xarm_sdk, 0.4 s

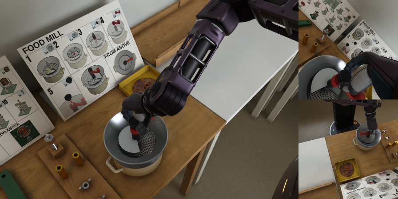R 466 -42 210, 0 0 -100, 100 -2 0, 28, tips 13 18 104, 20 58 106, 5 58 106, -9 36 47, -18 35 43. Base. Camera 189 223 804, 39 -47 -79, -77 -64 0
arm.set_servo_cartesian([466.0, -41.9, 209.7, 179.9, -0.1, 88.7])
arm.set_gripper_position(291)
arm.move_thumb(13.1, 17.6, 104.4)
arm.move_index(19.9, 57.7, 105.7)
arm.move_middle(5.1, 57.8, 105.6)
arm.move_ring(-8.5, 35.9, 47.0)
arm.move_little(-18.1, 34.8, 43.0)
base.move(0.0, 0.0, 0.0)

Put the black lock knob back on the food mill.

arm.set_servo_cartesian([464.2, -40.2, 208.0, 180.2, 0.0, 54.6])
arm.set_gripper_position(134)
arm.move_thumb(17.2, 45.1, 95.4)
arm.move_index(17.5, 40.4, 99.6)
arm.move_middle(4.9, 47.4, 102.0)
arm.move_ring(-8.8, 35.3, 47.6)
arm.move_little(-17.8, 34.8, 43.0)
base.move(0.0, -0.1, 0.0)
